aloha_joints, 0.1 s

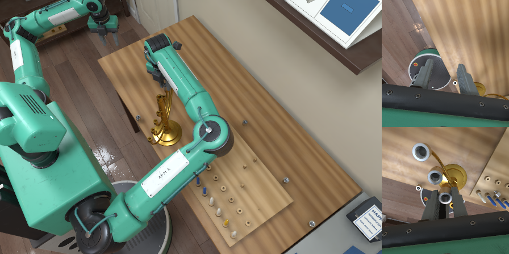R joints 107 2 -91 86 -73 91 -122, 512 127 265, 0 -1 -100, 44 -90 1, 22. L joints 91 80 -68 116 101 -111 90, 445 451 284, 0 0 -100, 80 -60 0, 44. Torso joints 629. Base. Camera 226 -487 1146, 26 40 -88, 81 -59 -3
[1.590, 1.402, -1.179, 2.016, 1.760, -1.936, 1.577, 0.40, 1.874, 0.026, -1.596, 1.501, -1.269, 1.581, -2.125, 0.20, 0.629, 0.000, 0.000, 0.000]

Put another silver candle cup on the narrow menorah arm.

[1.591, 1.401, -1.179, 2.016, 1.760, -1.937, 1.578, 0.40, 1.871, 0.026, -1.598, 1.503, -1.270, 1.581, -2.125, 0.12, 0.629, 0.000, 0.000, 0.000]
